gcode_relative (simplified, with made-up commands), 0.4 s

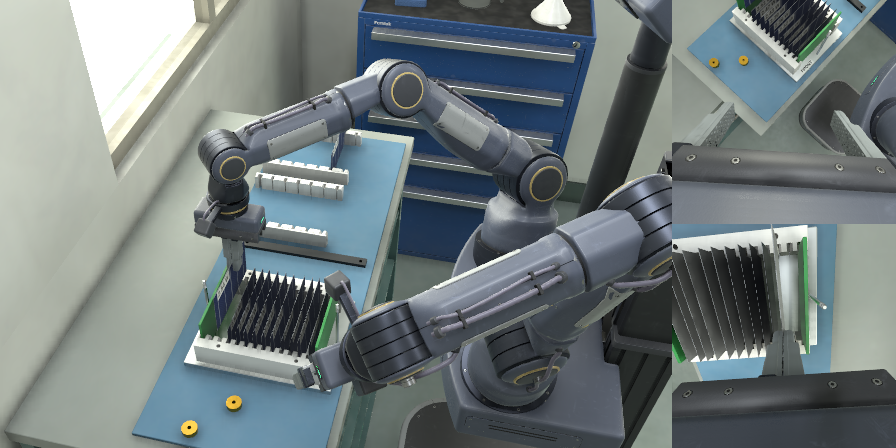R 557 100 157, 0 7 -100, 100 -1 0, 0. L 310 352 272, 33 -42 -85, -79 -61 0, 110. Base. Camera 197 908 1058, 16 -72 -68, -98 -22 0

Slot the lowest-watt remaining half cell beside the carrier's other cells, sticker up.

T1 G91 G1 X0.0 Y0.1 Z-5.4 A0.1 B0.2 C0.0 S0.0
